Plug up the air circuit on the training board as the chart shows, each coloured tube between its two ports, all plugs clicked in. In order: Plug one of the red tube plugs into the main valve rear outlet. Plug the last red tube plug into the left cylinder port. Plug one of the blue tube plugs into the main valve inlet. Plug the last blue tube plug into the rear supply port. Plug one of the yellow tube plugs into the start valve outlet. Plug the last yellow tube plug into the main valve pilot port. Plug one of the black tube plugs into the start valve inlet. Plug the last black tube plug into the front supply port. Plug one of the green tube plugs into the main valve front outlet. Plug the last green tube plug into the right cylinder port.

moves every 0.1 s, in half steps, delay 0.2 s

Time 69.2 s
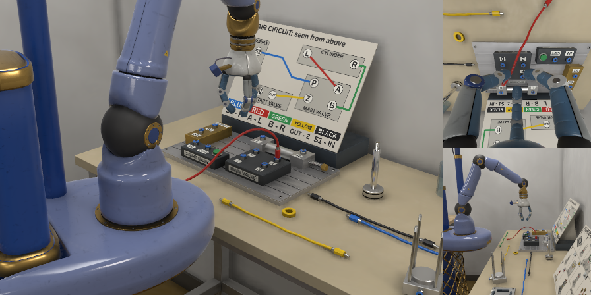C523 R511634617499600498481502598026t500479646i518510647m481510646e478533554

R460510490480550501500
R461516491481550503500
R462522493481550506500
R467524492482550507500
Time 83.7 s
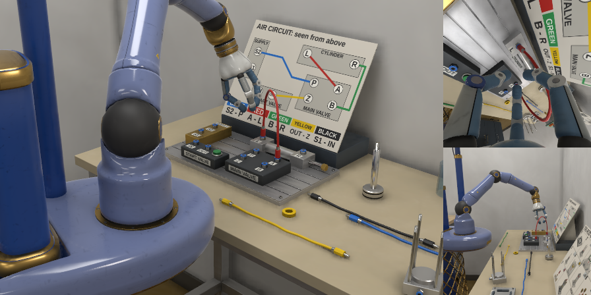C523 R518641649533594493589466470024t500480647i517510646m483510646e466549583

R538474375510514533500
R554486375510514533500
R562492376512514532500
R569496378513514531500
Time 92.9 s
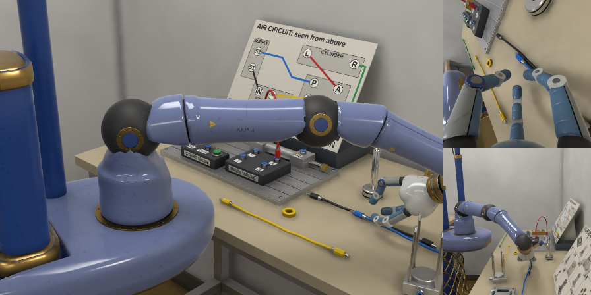C523 R588671560444560557542580457025t500480647i518510646m483510646e546609528

R503510510502504499500
R503502503502502499500
R500498500
hold
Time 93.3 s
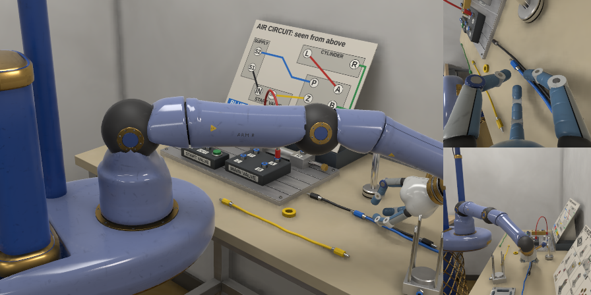C523 R589673562446560559541580456025t500480647i518510646m483510646e546612528

hold
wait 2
R500500497
hold
hold
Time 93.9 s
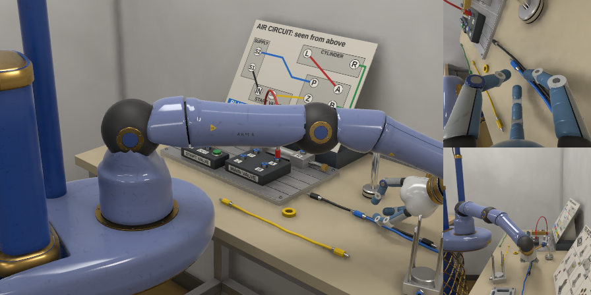C523 R589673562446560559541580456025t500480647i518510646m483510646e546612528

hold
R492504507
R483506514
R477508525
R474510531
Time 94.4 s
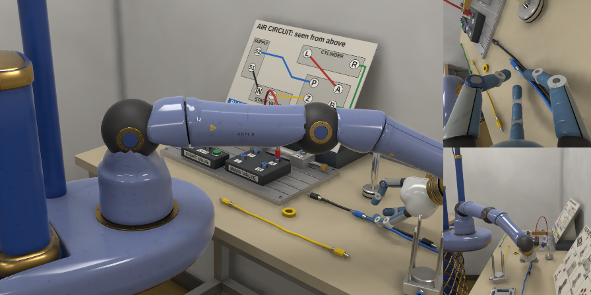C523 R589674563446560559541580457025t500480647i518510646m483510646e546608529

R471512530
R474512528
R481514521
R490518513
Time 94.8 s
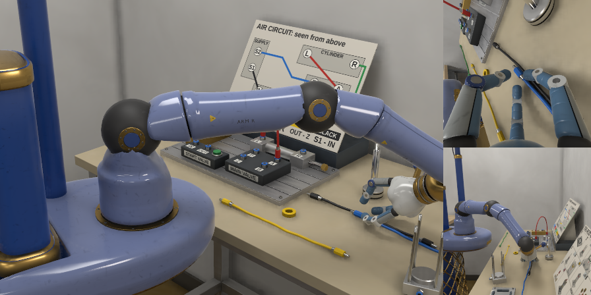C523 R583676569446560559541580457025t500480647i518510646m483510646e545601534

R495518504
R500514500
R500510500m499502501
hold
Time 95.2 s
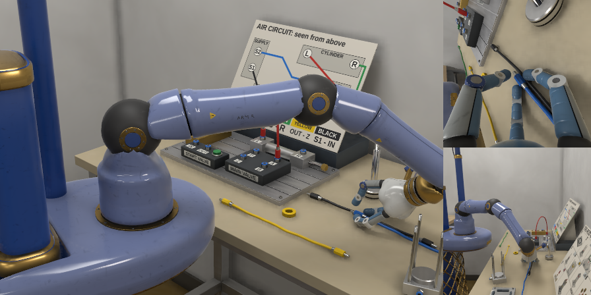C523 R581679571446560559541580457023t500480647i518508646m483508646e545601535

R498506501498498501500t500505500i497502501m503502501
hold
Rt500505500i496502501m504502501
Rt500505500i496502501m500504501
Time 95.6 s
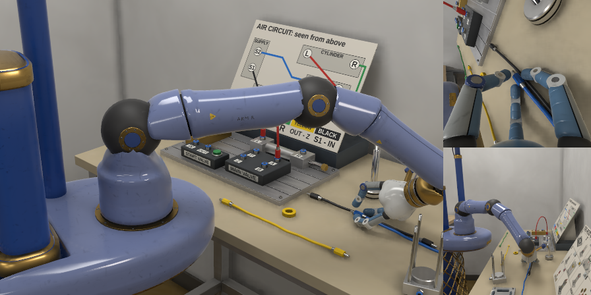C523 R581680571445560558541580457019t500482647i516506645m484506645e545602536

Rt500505500i496501501
Rt500505500i495501501
Rt500503500i494501500
Rt500503499i495501499m503502500
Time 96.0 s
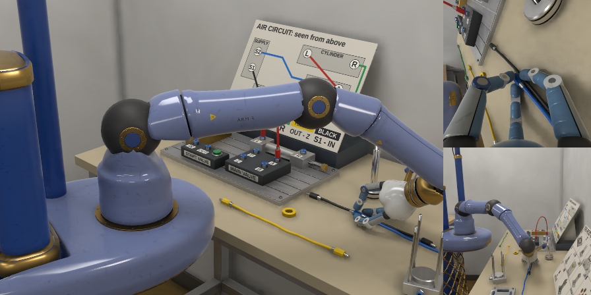C523 R581680571445560558541580457013t500488647i514504647m484505646e545602536

Rt500507496i489498495m510498497
Rt500512494i484494491m515495493
Rt500512493i483494490m516495492
Rt500511494
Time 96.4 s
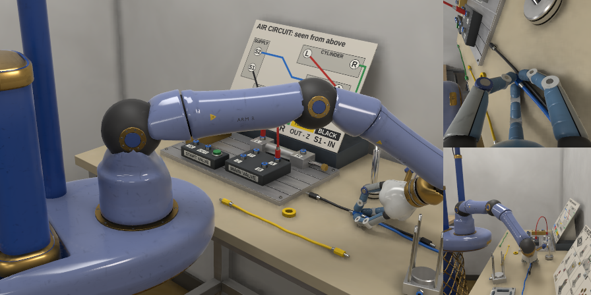C523 R581680571445560558541580457009t500491646i512504647m485505646e545602536

hold
hold
R496484501497500497500
R490464503493500492500
